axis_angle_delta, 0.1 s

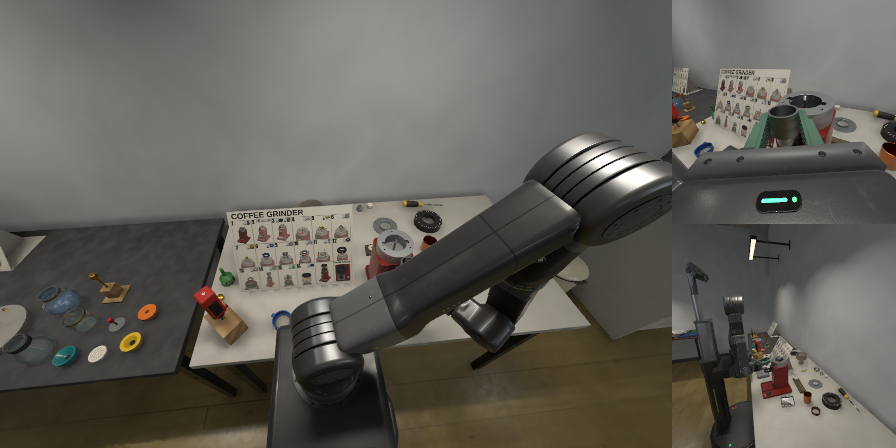R 269 -241 248, 84 53 -9, 53 -85 0, 40. Base. Camera -91 -9 816, 69 -6 -72, -8 -100 0

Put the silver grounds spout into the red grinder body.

position: -0.2 0.5 -1.8; rotation: 0.53 -0.83 0.19 5.1; gripper: 3.5
base: 0.0 0.0 0.0
